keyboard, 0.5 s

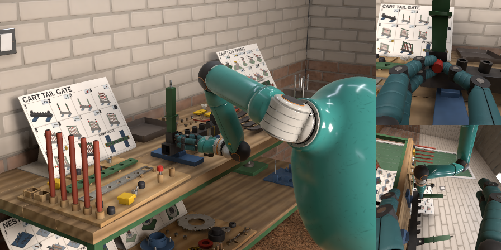R 417 561 1787, -88 -21 -43, 27 -96 -8, 126, tips 0 -75 146, 12 74 147, -12 74 147. L -29 578 1834, -85 -3 52, 52 0 85, 7, tips 0 14 144, 12 -11 146, -12 -9 145. Base. Camera 1523, 0 28 96, 100 1 0

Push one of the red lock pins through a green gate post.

L> a3 f1 w2 x7
